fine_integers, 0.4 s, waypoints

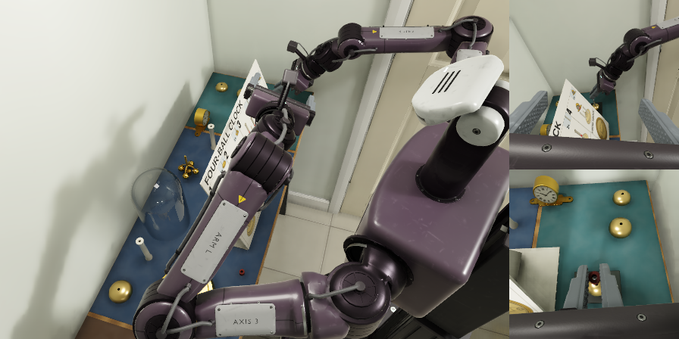R 584 -314 116, 62 26 -74, 39 -92 0, 13. L 401 -47 423, 42 -83 -36, -90 -34 -27, 110. Base. Camera 84 476 1017, 34 -45 -82, -80 -60 0
58358,-31433,11552,-27523,-5552,-10584,1300,40134,-4699,42330,17415,-14679,14352,11000,0,0,0

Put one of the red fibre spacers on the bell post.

58656,-31282,10403,-27445,-5724,-10550,666,40141,-4679,42293,17405,-14676,14366,11000,-32,-29,-3
